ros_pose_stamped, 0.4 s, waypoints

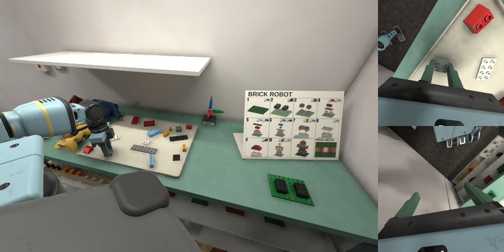R 270 -311 386, 0 0 -100, 0 100 0, 110. L 191 669 25, -1 0 -100, 47 88 -1, 31. Base. Head 50 34. Camera 171 68 487, 53 64 -56, 77 -64 0
right_pose: {position: {x: 0.2705, y: -0.3107, z: 0.3859}, orientation: {x: 0.000, y: 1.000, z: 0.000, w: 0.000}}
right_gripper: {position: 0.1100}
left_pose: {position: {x: 0.1912, y: 0.6691, z: 0.0249}, orientation: {x: -0.244, y: -0.970, z: 0.003, w: 0.006}}
left_gripper: {position: 0.0307}
base: {forward: 0.0000, left: 0.0000, turn_left: 0.000}
head: {pan: 0.881, tilt: 0.597}

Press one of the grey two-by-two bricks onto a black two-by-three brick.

right_pose: {position: {x: 0.2704, y: -0.3104, z: 0.3864}, orientation: {x: 0.000, y: 1.000, z: 0.000, w: 0.000}}
left_pose: {position: {x: 0.1994, y: 0.6585, z: 0.0506}, orientation: {x: -0.241, y: -0.971, z: 0.003, w: 0.006}}
left_gripper: {position: 0.0000}
base: {forward: -0.0001, left: 0.0000, turn_left: 0.000}
